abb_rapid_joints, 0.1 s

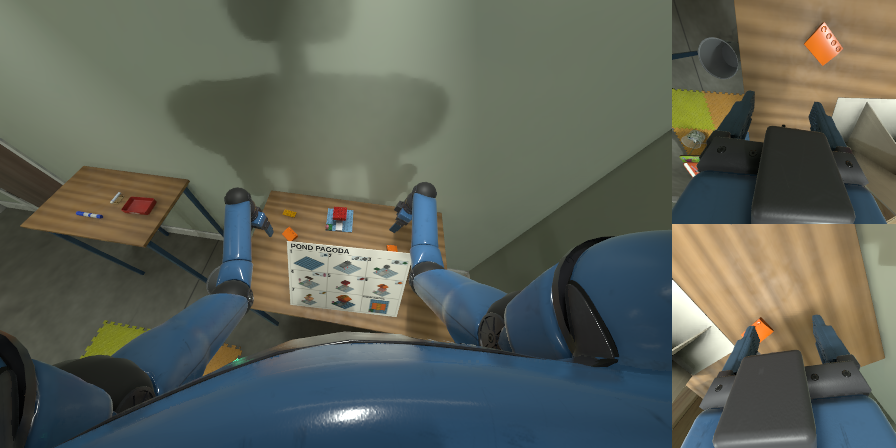R joints 19 23 69 11 -88 -73, 572 -340 888, 12 16 -98, 81 -59 0, 78. L joints 2 24 71 2 -92 -25, 596 228 913, 6 -3 -100, -39 -92 0, 79. Torso joints 793. Base. Camera 98 -10 1704, 52 -7 -85, -14 -99 0
T_ROB_R: MoveAbsJ [19.1,22.6,68.8,11.2,-87.8,-72.8], vmax, fine, tool0;
T_ROB_R: g_MoveTo 77.6;
T_ROB_L: MoveAbsJ [2.1,24.4,71.1,1.9,-92.0,-25.2], vmax, fine, tool0;
T_ROB_L: g_MoveTo 79.4;
Set_torso [792.8];
Set_base [0.0,0.0,0.0];

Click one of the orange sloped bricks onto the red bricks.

T_ROB_R: MoveAbsJ [19.0,22.6,68.8,11.2,-87.7,-72.7], vmax, fine, tool0;
T_ROB_L: MoveAbsJ [2.2,24.4,71.0,1.9,-91.9,-25.2], vmax, fine, tool0;
Set_base [-2.4,20.8,-6.6];
